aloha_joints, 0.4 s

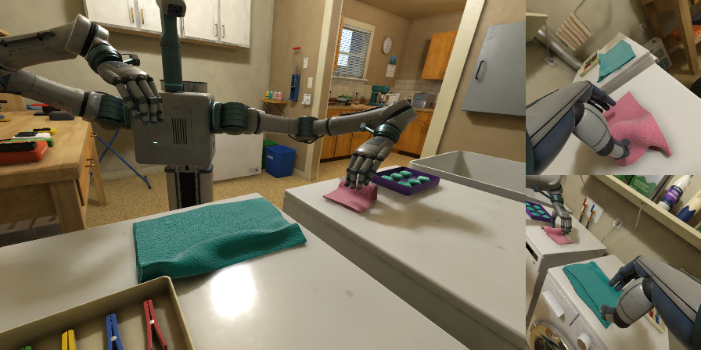R joints 126 52 91 127 88 59 -161, 389 41 203, 8 28 -96, 61 75 27, 36, tips 15 22 122, 21 73 123, 4 73 123, -13 74 120, -28 75 108. L joints 117 109 83 81 -16 -119 -33, 347 562 50, 9 -11 -99, -59 80 -14, 66, tips 15 -7 122, 21 -88 123, 4 -88 123, -13 -89 119, -27 -89 104. Torso joints 665. Camera 936 249 284, -93 8 -35, 6 100 5
[2.044, 1.906, 1.443, 1.411, -0.284, -2.082, -0.579, 0.71, 0.015, -0.007, 0.122, 0.021, -0.088, 0.123, 0.004, -0.088, 0.123, -0.013, -0.089, 0.119, -0.027, -0.089, 0.104, 2.191, 0.912, 1.592, 2.223, 1.540, 1.029, -2.803, 0.39, 0.015, 0.022, 0.122, 0.021, 0.073, 0.123, 0.004, 0.073, 0.123, -0.013, 0.074, 0.120, -0.028, 0.075, 0.108, 0.665]

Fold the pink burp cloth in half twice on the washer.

[2.052, 1.921, 1.387, 1.461, -0.332, -1.991, -0.626, 0.71, 0.015, -0.007, 0.122, 0.021, -0.088, 0.123, 0.004, -0.088, 0.122, -0.013, -0.089, 0.119, -0.027, -0.089, 0.104, 2.191, 0.912, 1.592, 2.223, 1.540, 1.029, -2.803, 0.39, 0.015, 0.021, 0.122, 0.021, 0.074, 0.123, 0.004, 0.073, 0.122, -0.013, 0.074, 0.120, -0.028, 0.075, 0.108, 0.665]
